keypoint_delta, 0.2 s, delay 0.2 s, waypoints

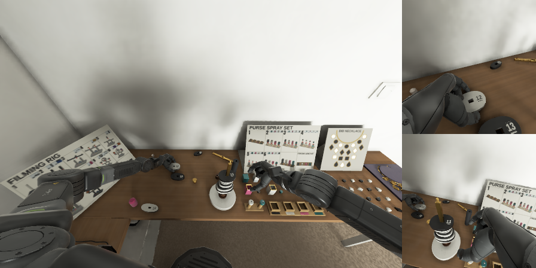R 204 495 284, -46 89 7, 14 0 99, 43, tips 15 7 125, 15 86 125, 7 44 74, -10 40 66, -22 39 59. L -176 722 508, 53 85 -1, -1 0 -100, 35, tips 16 -13 125, 15 -80 125, 6 -44 75, -10 -40 66, -21 -39 60. Base. Head 15 42. Camera 1496, 0 66 75, 100 0 0

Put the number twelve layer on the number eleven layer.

R500500500499500500501500500t501500500i500500500m500500500r500500500l500500500 L500500500500500519500500481t500484498i501517498m500500498r500500497l501500498 B500500500 E501500
